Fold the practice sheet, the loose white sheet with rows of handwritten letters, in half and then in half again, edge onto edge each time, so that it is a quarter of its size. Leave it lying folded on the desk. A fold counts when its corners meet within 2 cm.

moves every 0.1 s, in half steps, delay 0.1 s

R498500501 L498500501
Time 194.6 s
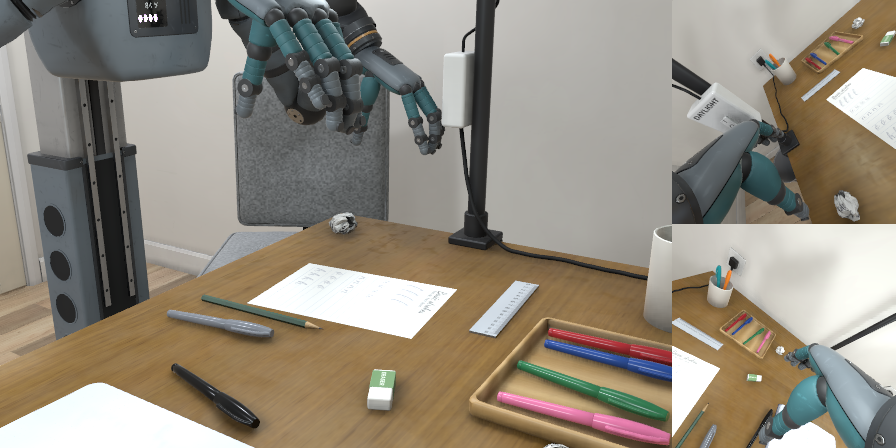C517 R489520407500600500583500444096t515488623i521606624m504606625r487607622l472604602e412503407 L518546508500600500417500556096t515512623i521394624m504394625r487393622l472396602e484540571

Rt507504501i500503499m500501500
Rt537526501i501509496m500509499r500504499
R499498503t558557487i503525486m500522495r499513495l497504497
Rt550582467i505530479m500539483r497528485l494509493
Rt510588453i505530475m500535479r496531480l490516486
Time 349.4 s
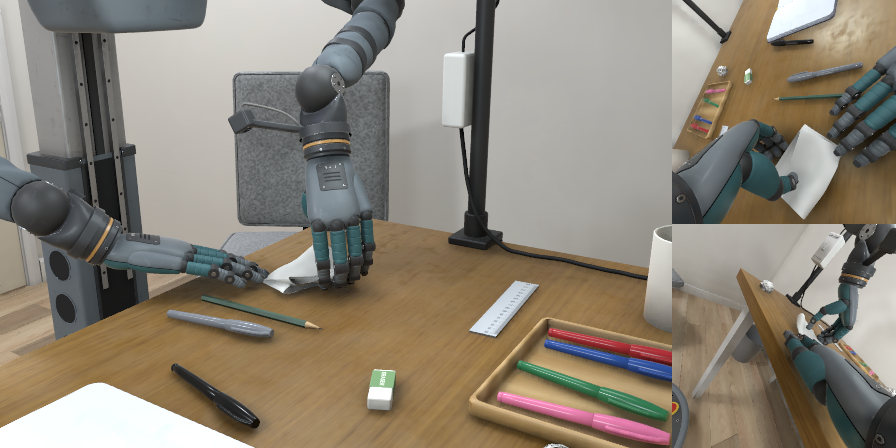C517 R450592460527596507593472525029t555604574i527643597m505652603r482645597l460623585e360518455 L494576462499598522482478596037t516476624i521424625m504425625r488424622l472422610e514498531

R494510501
Rm500492508
Rm500492508
L500502500
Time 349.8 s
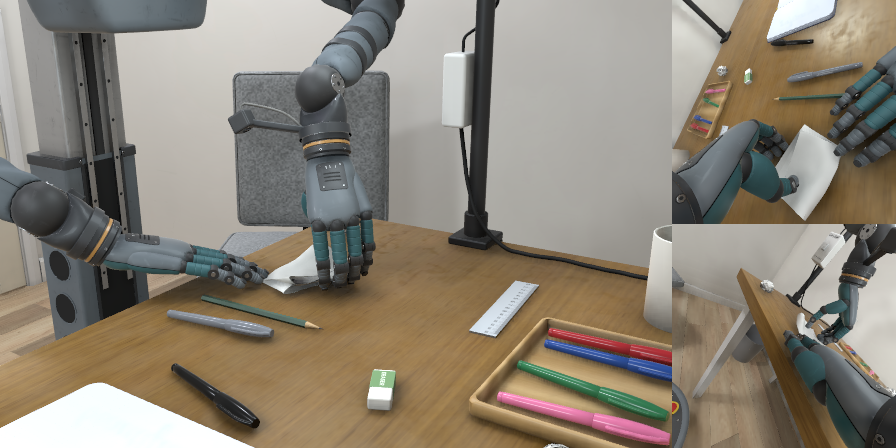C517 R450592460527596507593472525029t555604574i527643597m505653602r482645597l460623585e360518455 L494576462499598522482478596039t515478625i521424625m504425625r488424622l472422610e514498531

L503496492
L503488488
L503478488497498499500
Rm500493508 L503472492496494500500
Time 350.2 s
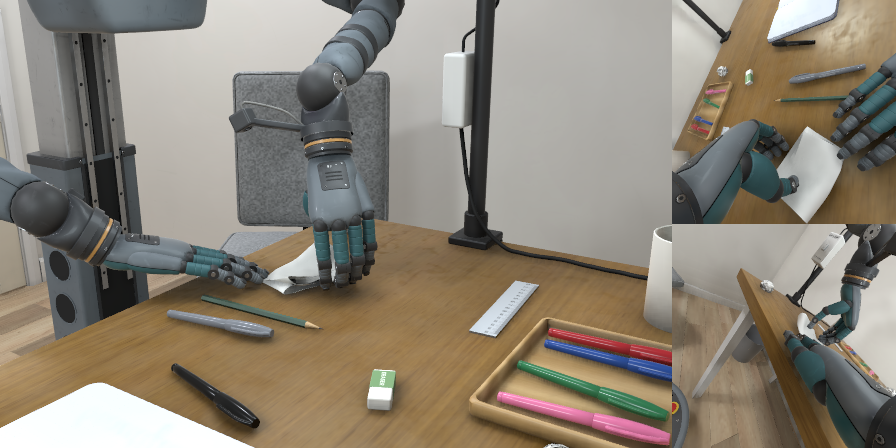C517 R450592460527596507593472525029t555604574i527643597m504653602r482645597l460623585e360518455 L494576460499597523482477596039t515478625i521424625m504425625r488424622l472422610e514497530

L498506505500500500500
L497518508
hold
Rm500492507
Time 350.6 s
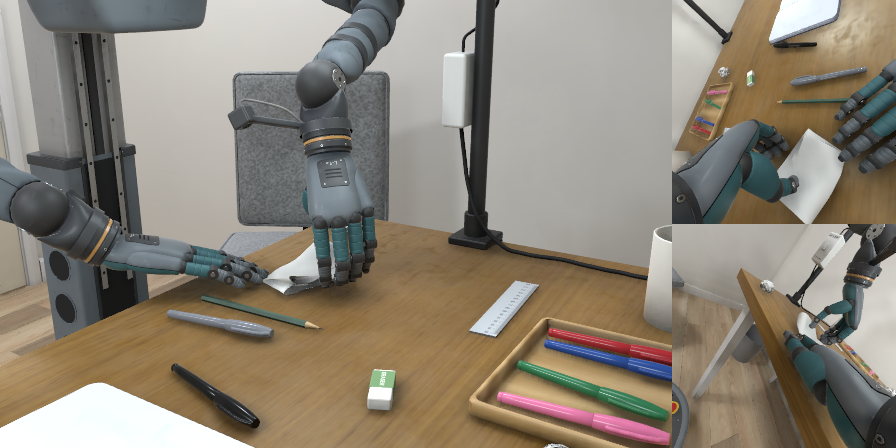C517 R450592460527596507593472525030t555604574i527643597m504653602r482645597l460623585e360518455 L494575460499597523482478596039t515479625i521424625m504425625r488424622l472422610e514497530

hold
L501498502
L501486497498498501500
L500474496496494500500
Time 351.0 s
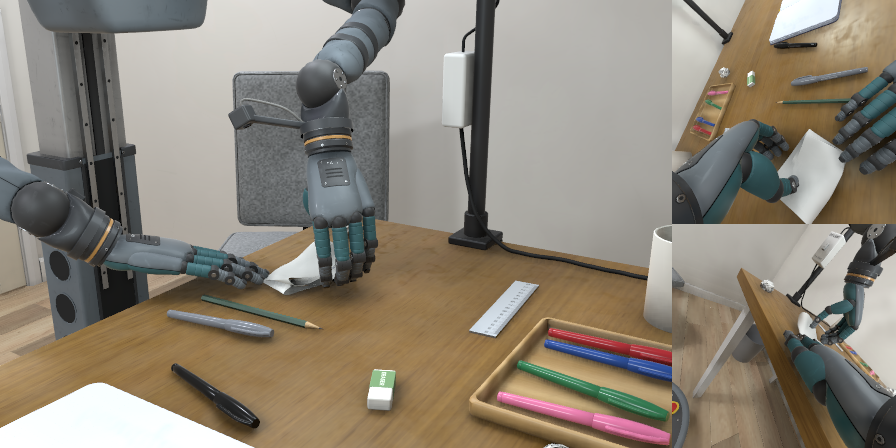C517 R450592460527596507593472525029t555604574i527643597m504653602r482645597l460623585e360518455 L494575459499597522482478596039t515478625i521424625m504425625r488424622l472422610e514497530

L500468496494492501500
L500466496492492502500
L499466498491490500500
R496508500 L496468502491490500500
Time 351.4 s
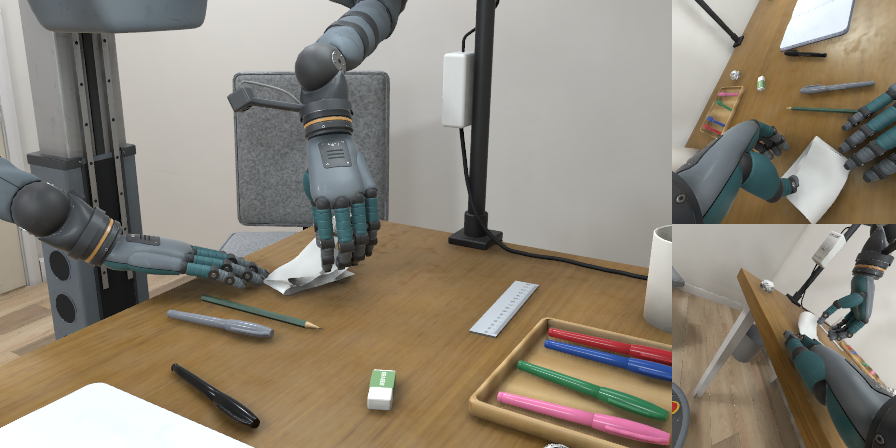C517 R450592460527596507593472525029t555604574i527643597m504653601r482645597l460623585e360518455 L495569458498598519478481596039t515479625i521424625m504425625r488424622l472422610e515495532

L495466503491488500500
L493468503489488501500
Rm499493509 L489468505489488501500e504494514
L491470509490488498500
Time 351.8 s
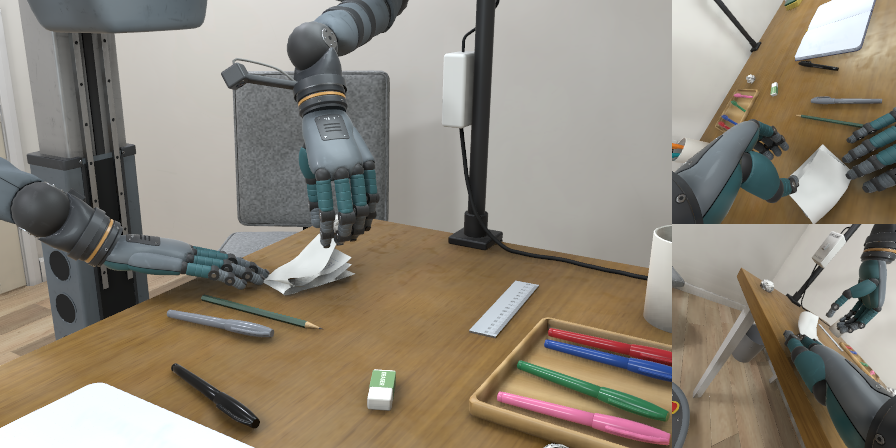C517 R450592460527596507593472525030t555604574i527643597m505653601r482645597l460623585e360518455 L494561458496599510469489594039t515479625i521424625m504425625r488424622l472422610e516495535

R496508502 L488472508490488498500
L487478510491488500500
Rm500492508 L487480510491490500500
R496510500498500505500m500492507 L489484510493492499500
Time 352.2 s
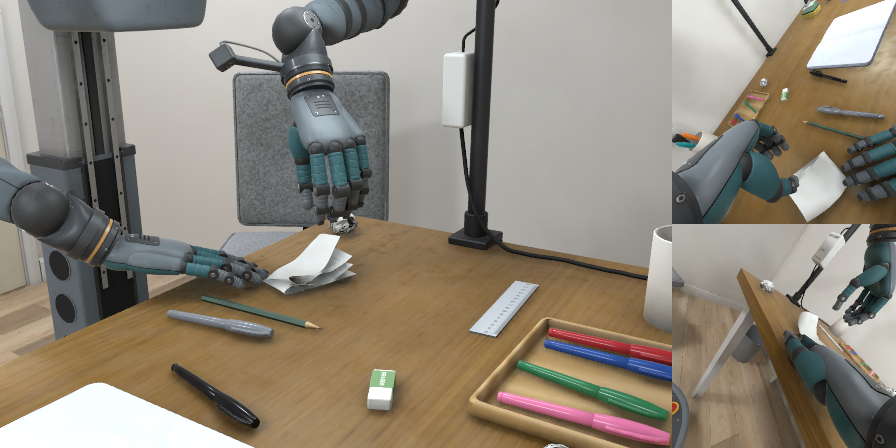C517 R450592460527596507593472525030t555604574i527643597m504654602r482645597l460623585e360518455 L491555459497600502460497592039t515479625i521424625m504425625r488424622l472422610e517495538

Rm500493507 L493490508496496500500
R494508501m500492507
hold
hold
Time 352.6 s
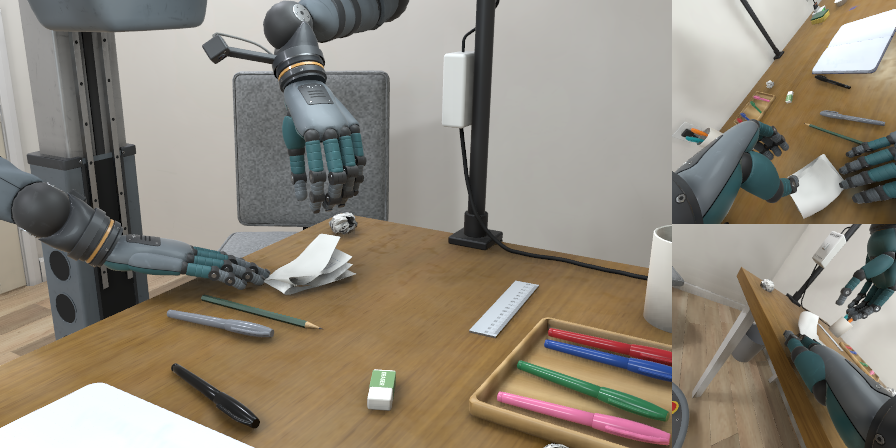C517 R450593460527596507593472525030t555604574i527643597m504654601r482645597l460623585e360518455 L490553460497600498457500590039t515479625i521424625m504425625r488424622l472422610e517495540

R496508500
Rm501492509
hold
hold
R494508501m500491509
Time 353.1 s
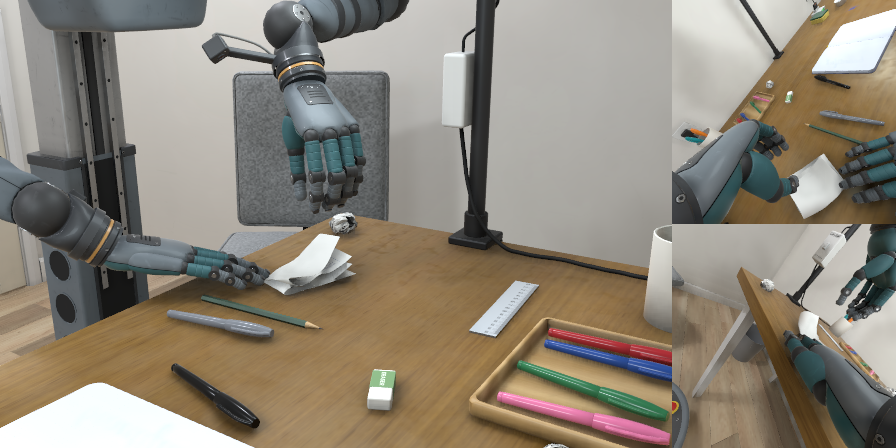C517 R450592460527596507593472525030t555604574i527643597m504654601r482645597l460623585e360518455 L490553460497600498457500590039t515479625i521424625m504425625r488424622l472422610e517495540

L497500499500498500500t500505500i500499500m500498500r500498500l500498500
Rm500491510 L492506497499496498500t500511500i500493500m500492500r500492500l500492500
L484512494496494497500t500516500i500488500m500487500r500487500l501490500
L480516494496492495500t500518500i500484500m500484500r500484500l501489498
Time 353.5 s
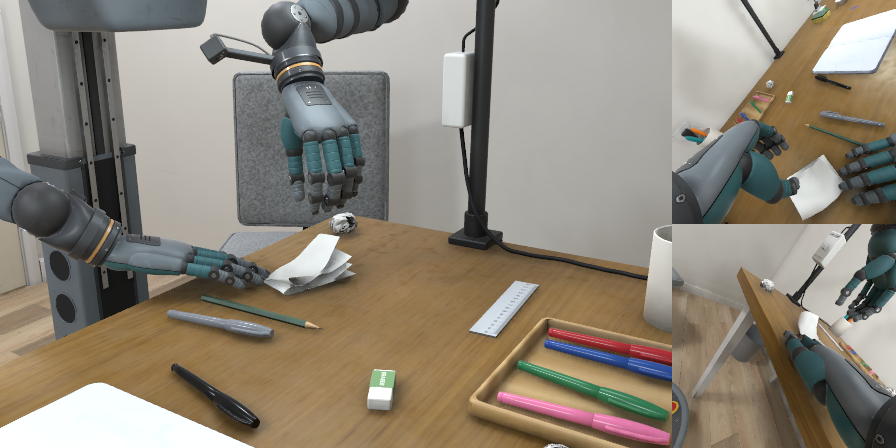C517 R450592460527596507593472525030t555604574i527643597m504654601r482645597l460623585e360518455 L489553459497600498455501590046t515483625i521422625m504422625r488422622l472419610e516496539

L481520493496492495500t500517500i500486500m500484500r500485500l501490497
L487522495494492496500i500490500r500489500l500491497
Rm500490510 L490524498493492494500l499493497e489520490
L491526500496494495500l499495498
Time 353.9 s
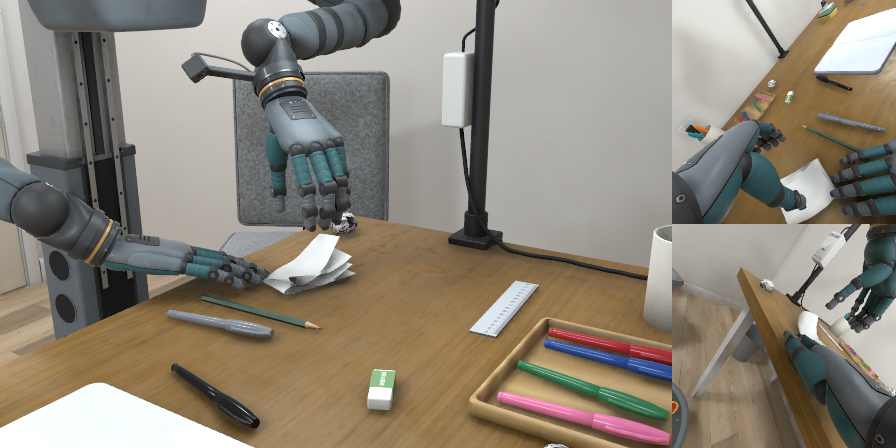C517 R450592460527596507593472525030t555604574i527643597m504654601r482645597l460623585e360518455 L486557457500600494450505587086t515504625i521404625m504403625r488403622l473406607e513502536

L496528500496498495500
L498530501
L499530503498500496500
L499530503
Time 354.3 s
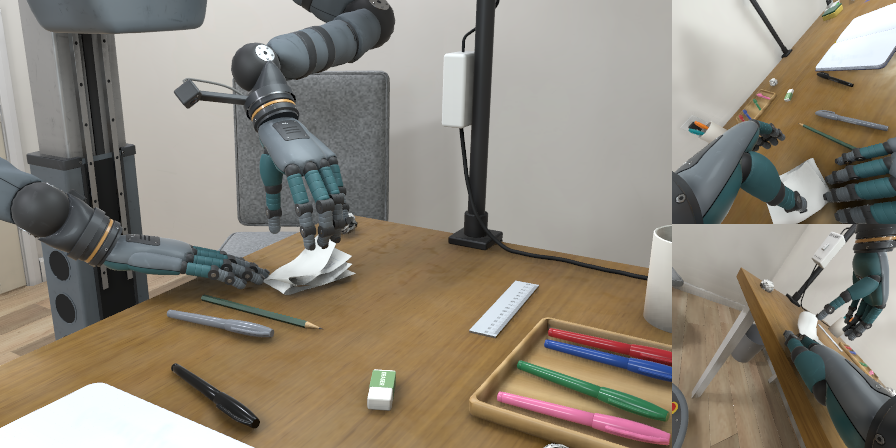C517 R450592460527596507593472525030t555604574i527643597m504653602r482645597l460623585e360518455 L485564457504600491448509585089t515505625i521402625m504402625r488401622l472402605e510506535

L498530501499502498500
L498528501
L501524502
L501522502
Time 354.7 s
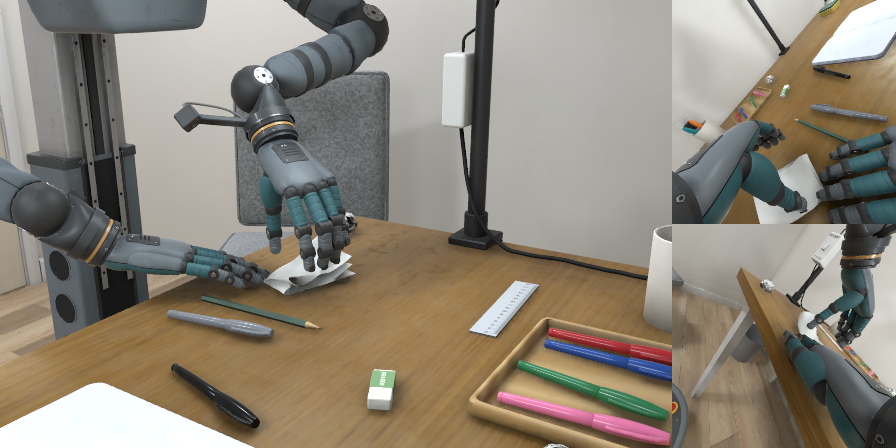C517 R450592460527596507593472525030t555604574i527643597m504653602r482645597l460623585e360518455 L485570457505599491449510585089t515505625i521402625m504402625r488401622l472401605e508509535

L499520503
L499510503
hold
hold
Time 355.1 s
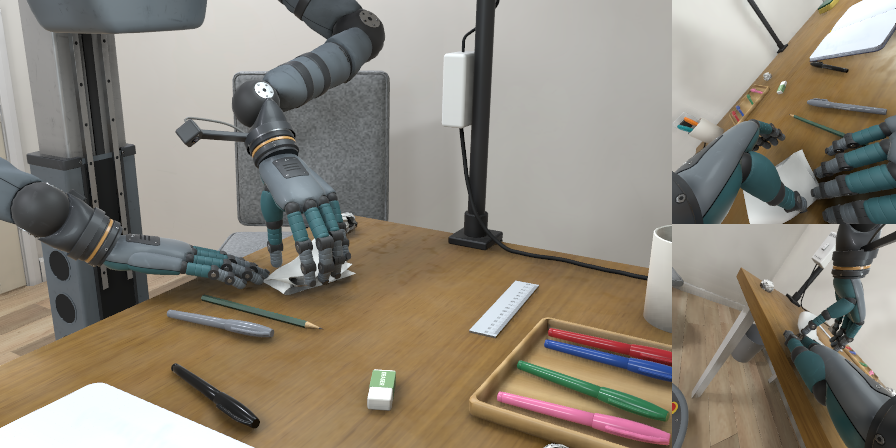C517 R450592460527596507593472525030t555604574i527643597m504653602r482645597l460623585e360518455 L485574457505599491449510586089t515505625i521402625m504402625r488401622l472401605e507511536

L501504497
L502506495
L502508495
Rm500490509 L501508497e499498494
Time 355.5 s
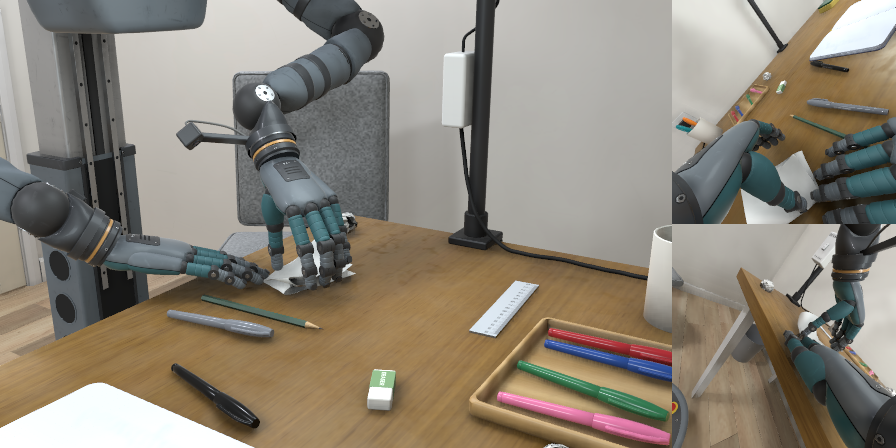C517 R450592460527596507593472525030t555604574i527643597m504653602r482645597l460623585e360518455 L485575456505599491449510585089t515505625i521402625m504402625r488401622l472401605e507511535

L500508500
L500508500
L500508500
L500506500t500498500
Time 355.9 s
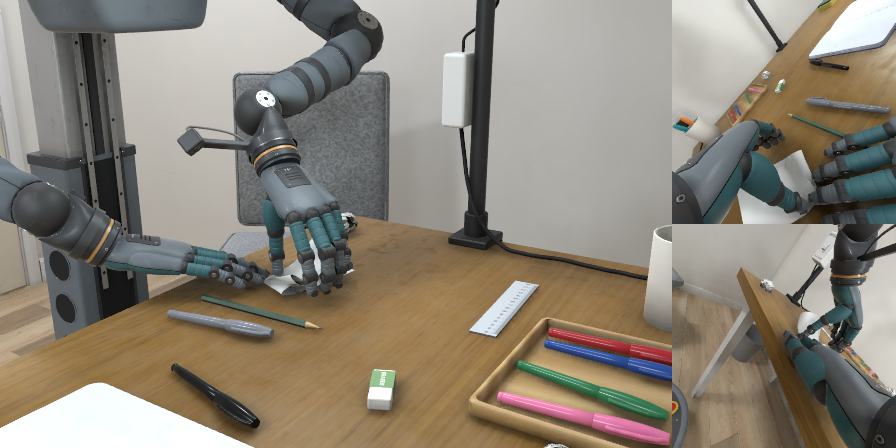C517 R450592460527596507593472525030t555604574i527643597m504653601r482645597l460623585e360518455 L485577455505599491449510585090t515506624i521402625m504402625r488401622l472401605e506511534

hold
Lt501496500
Rm501490510
Lt501495501
hold
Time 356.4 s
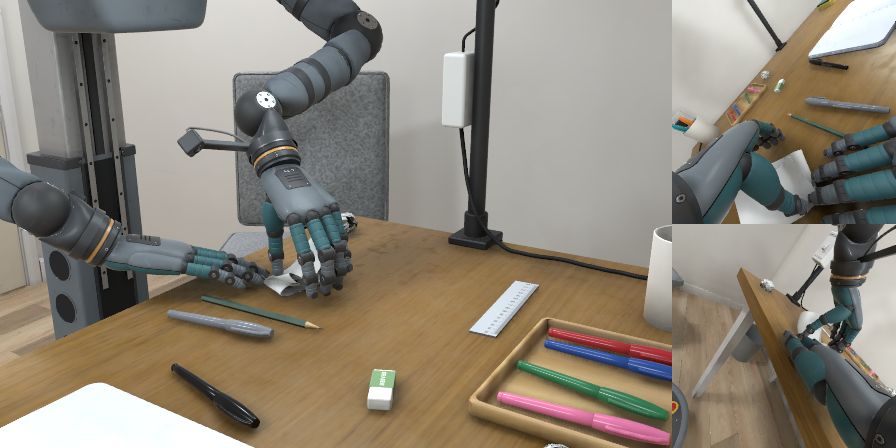C517 R450592460527596507593472525030t555604574i527643597m504653601r482645597l460623585e360518455 L485577455505600491449510586090t514507624i521402625m504402625r488401622l472401605e506511534

Rm501490511
L501500502t502495501
L501482502t502495501
L501464502t502495501
Rm500490510 L499456503t500499500
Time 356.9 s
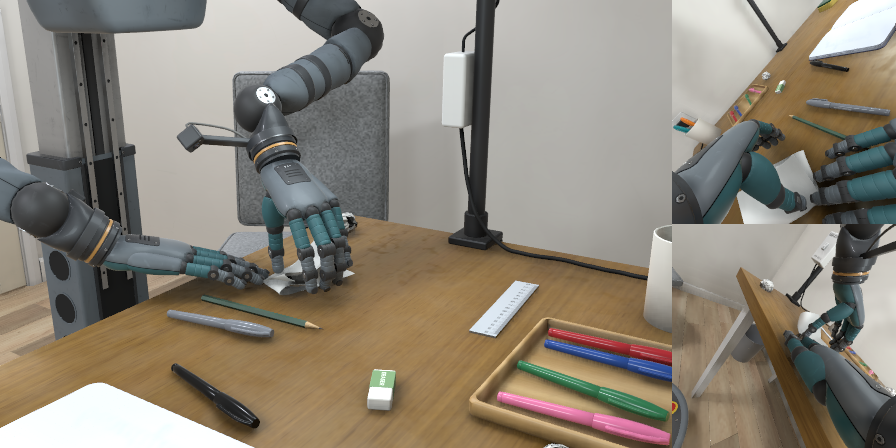C517 R450592460527596507593472525030t555604574i527643597m505654602r482645597l460623585e360518455 L485575455505599491449510586086t516503624i521402625m504402625r488401622l472401605e507510534

L498458501500502500500t499502500
Rm500490510 L498464501500506500500t499503500e515476495
Rm500490510 L501468502502510499500
L501470502504516500500
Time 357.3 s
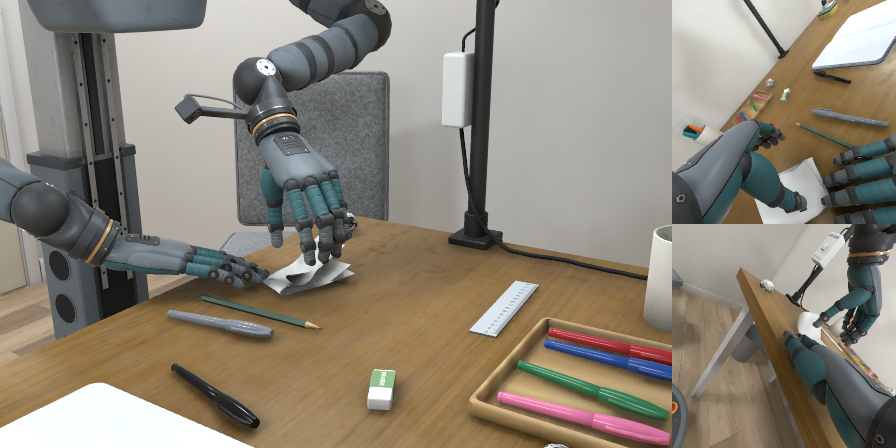C517 R450592460527596507593472525029t555604574i527643597m505653602r482645597l460623585e360518455 L485566455505599491452510587088t515504625i521402625m504402625r488401622l472401605e509507534

L500472500504522500500
L498474501504526500500
L498480501506528499500
L498486501506530499500
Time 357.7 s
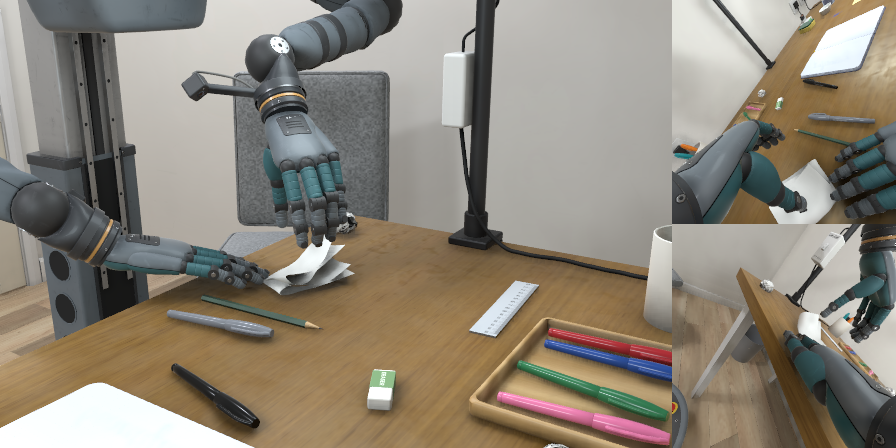C517 R450592460528596507593472525029t555604574i527643597m504653602r482645597l460623585e360518455 L485560455504600494467507594088t515505625i521402625m504402625r488401622l472401605e513500535

L499492498506530499500
L499496498506528499500
Rm500490509 L498498501506528499500
L498500501505526497500
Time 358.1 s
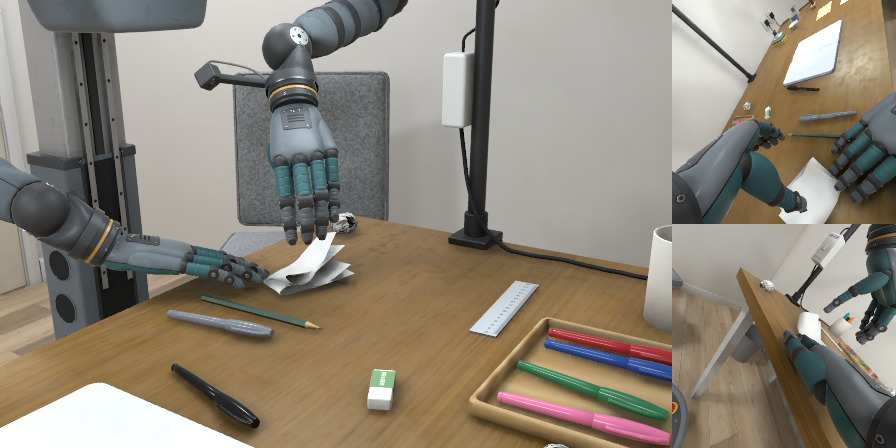C517 R450592460528596507593472525029t555604574i527643597m504653602r482645597l460623585e360518455 L485559455504600498486502599088t515505625i521402625m504402625r488401622l472401605e516494534

L498500501505524497500e507470488
R494510501 L498500501504524498500
L498500501504522498500
L499500503504520498500
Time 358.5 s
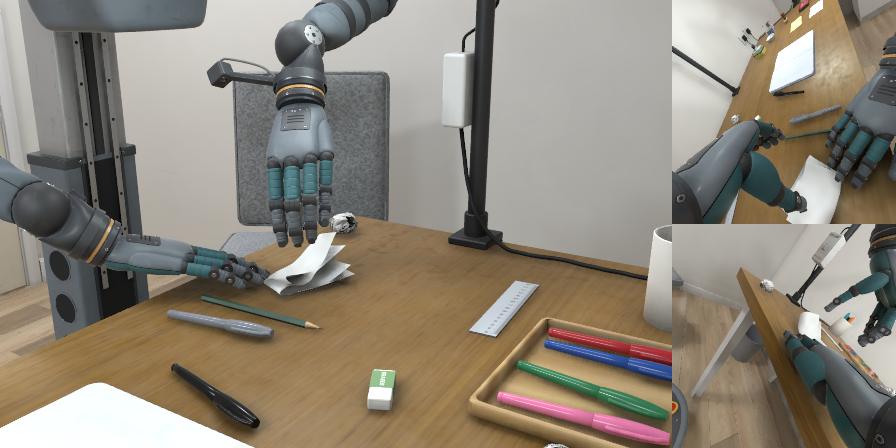C517 R450592460527596507593472525029t555604574i527643597m504653601r482645597l460623585e360518455 L485559455506600501508498600088t515505625i521402625m504402625r488401622l472401605e518488531

Rm500490510 L499500503504518498500
L498500501504518498500
L498500501504518498500
L498500501504516498500
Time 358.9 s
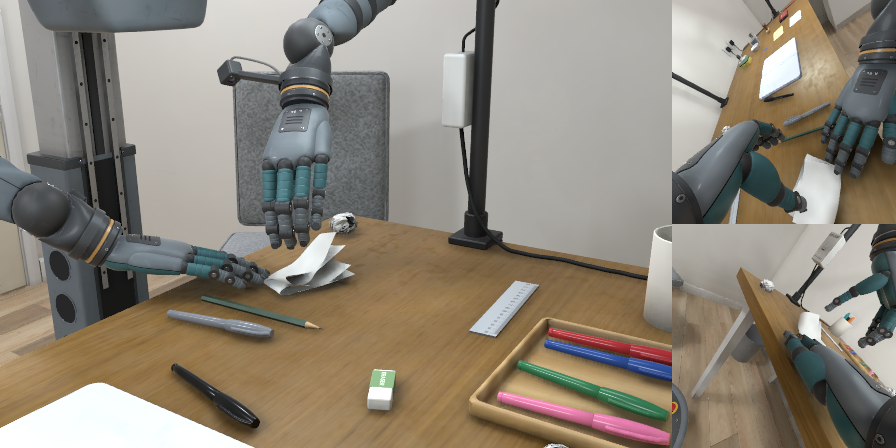C517 R450592460527596507593472525029t555604574i527643597m504653601r482645597l460623585e360518455 L485559455507600503522495597088t515505625i521402625m504402625r488401622l472401605e518483529

L498500501504514498500
Rm501490511 L499498503502510499500
hold
L499500503
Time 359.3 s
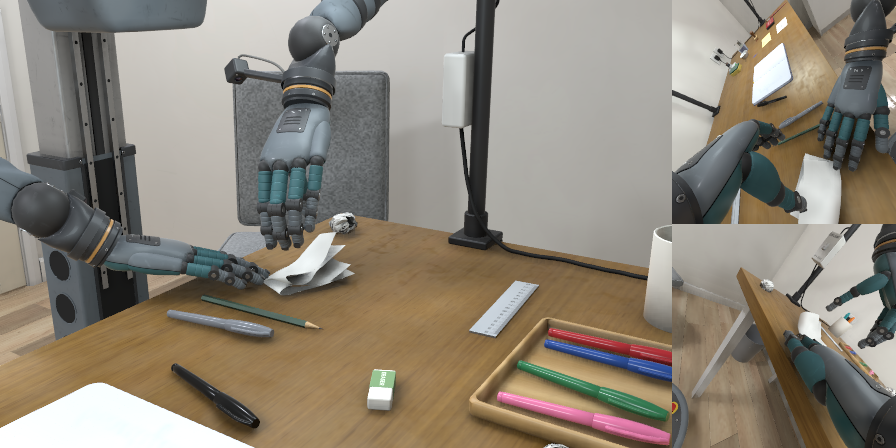C517 R450592460527596507593472525030t555604574i527643597m504654602r482645597l460623585e360518455 L484559455509599505531493595088t515505625i521402625m504402625r488401622l472401605e518480526

hold
Lt500498500i500503500m500503500r500502500l500502501
L498506501t500493500i500509500m500509500r500507500l500507503
Rm500490510 L496512502t500489500i500512500m500512500r500511500l501510504
R494508501 L496516502t500490500i500512500m500512500r500511500l501510503
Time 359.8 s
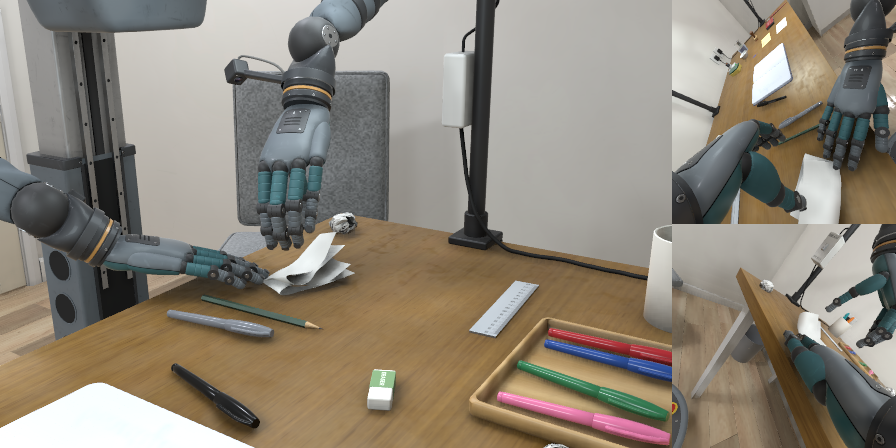C517 R450592460528596507593472525029t555604574i527643597m504653602r482645597l460623585e360518455 L484560454509600505531493595082t515502625i521406625m504405625r488403622l472404607e518480526

L497518499t500490500i500512500m500512500r500511500l500510501
L497518499t500490500i500512500m500512500r500511500l500511500
R494510501 L496516500t500491500i500505500m500505500r500511500l500509499
L496518502t500491500i500504500m500505500r500505500l500504500
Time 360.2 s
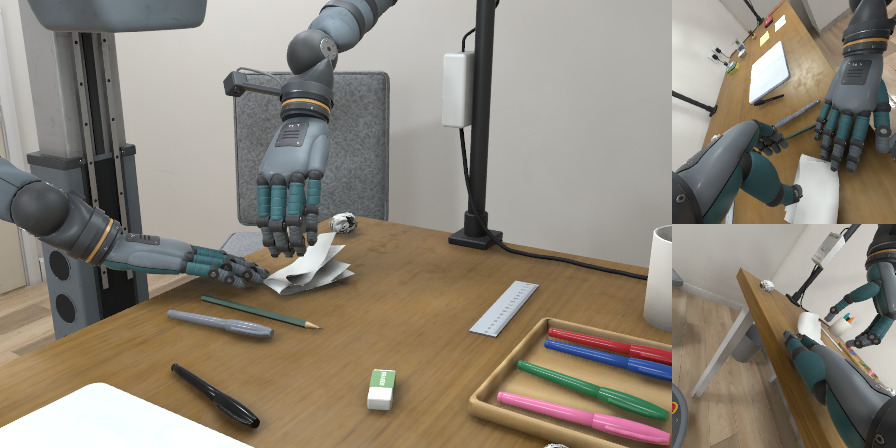C517 R450592460527596507593472525029t555604574i527643597m504653602r482645597l460623585e360518455 L484564454509600505531493595053t515489625i521422625m504421625r488418622l473418609e517483525

Rm500490509 L499522503t500499500i500503500m500502500r500504500l500502500e495510494
L500528504t500500499i500502500
L501530502t500500499
R494508501 L501530502t500493499i500502500m500501500
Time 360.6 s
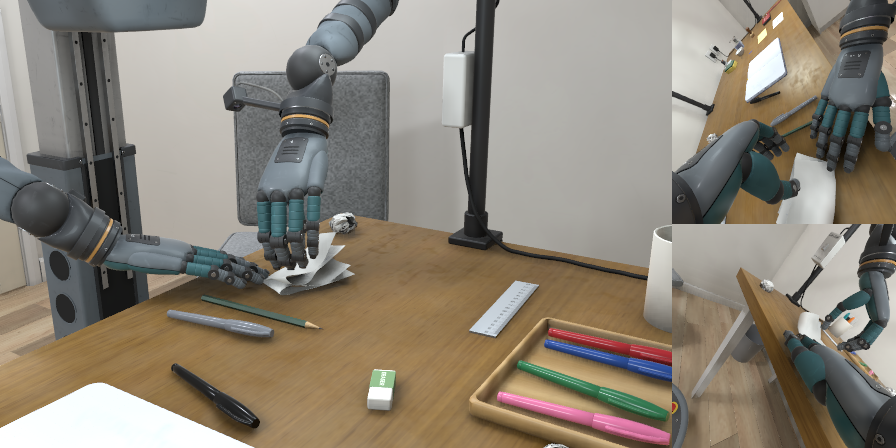C517 R450592460527596507593472525029t555604574i527643597m504653602r482645597l460623585e360518455 L483568454509600505531493595043t515483625i521426625m504425625r488424622l473423609e516486525

L499528503498500501500t500498500i499500500
Rm500491510 L501528506t500498500i500501500m500501500
L504524509496500502500t500501500i500499500
L504516509
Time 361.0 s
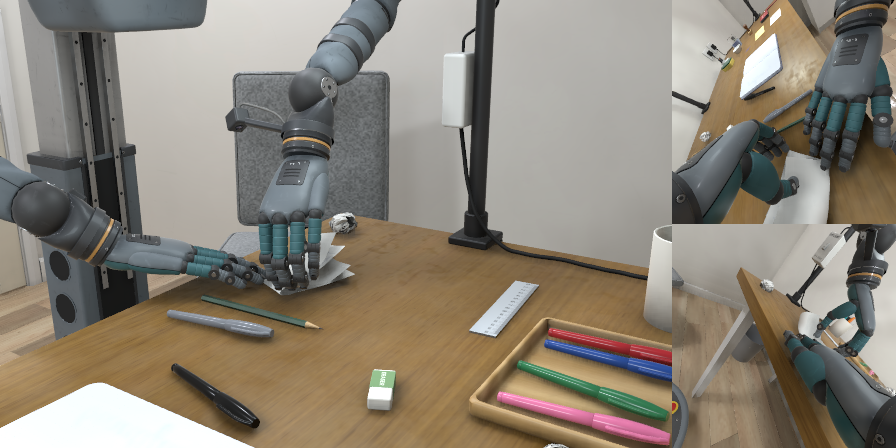C517 R450592460527596507593472525029t555604574i527643597m504653602r482645597l460623585e360518455 L484575454508600504531493595039t515480624i521427625m504426625r488425622l473423609e515491525

L503510505496500500500
L502508504494500501500
L502508504
Rm501490509
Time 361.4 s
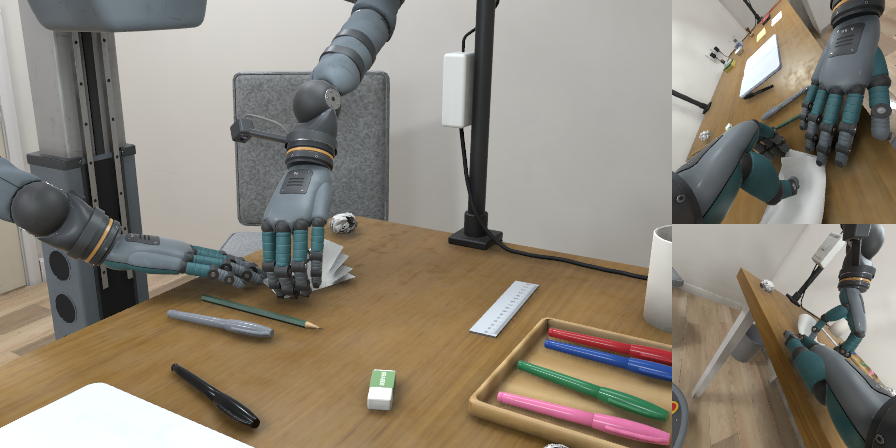C517 R450592460527596507593472525030t555604574i527643597m504653602r482645597l460623585e360518455 L484578455507600501531497595039t515480624i521427625m504426625r488425622l473423609e514494527

Lt499500501
Li500498500
hold
hold
